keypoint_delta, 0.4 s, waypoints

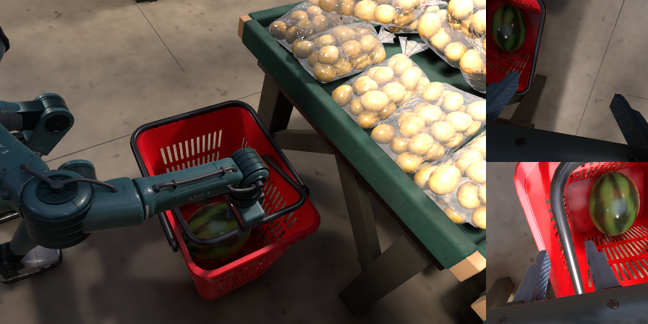R 65 714 367, 0 100 0, -46 0 89, 42. L -189 432 831, 0 100 0, -51 0 86, 110. Camera 1271, 9 79 60, 99 -11 0

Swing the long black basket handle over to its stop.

R500499501501499496497499504 L500500500
